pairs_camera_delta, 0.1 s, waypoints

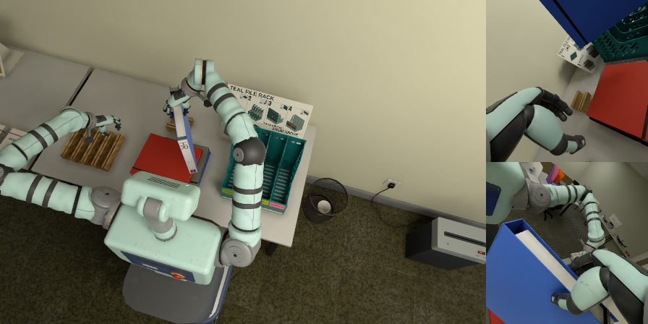R -219 -164 1126, -5 44 90, -98 17 -14, 26, tips 13 22 104, 18 60 105, 4 61 104. L -525 -124 1319, -4 43 90, -72 61 -33, 35, tips 13 -15 104, 17 -63 105, 3 -63 105. Base. Camera 1523, 5 -43 -90

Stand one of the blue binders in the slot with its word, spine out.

R: position x=+60 y=-1 z=+1 rotation rx=+0.0 ry=+2.2 rz=+7.8 grip=-14 thumb thumb_x=+5 thumb_y=+33 thumb_z=-15 index index_x=-1 index_y=-22 index_z=-8 middle middle_x=+0 middle_y=-11 middle_z=-4 | L: position x=+1 y=+0 z=-1 rotation rx=+0.3 ry=-0.4 rz=-0.5 grip=+1 thumb thumb_x=+0 thumb_y=+0 thumb_z=+0 middle middle_x=+0 middle_y=+0 middle_z=+0 | base forward=+0 left=+1 turn_left=+0.0
